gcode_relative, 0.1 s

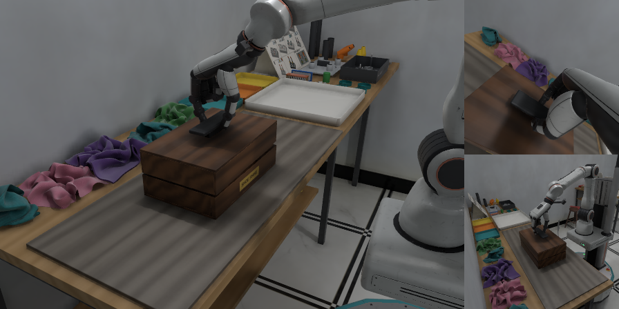R 588 80 174, 3 0 -100, 100 -7 3, 22, tips 21 37 176, 21 95 178, 9 64 89, -14 61 79, -31 59 72. Camera 150 904 536, 38 -81 -44, -90 -43 1

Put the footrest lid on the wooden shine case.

G91 G1 X0.0 Y0.1 Z-1.0 A0.0 B0.0 C0.0 S7.1
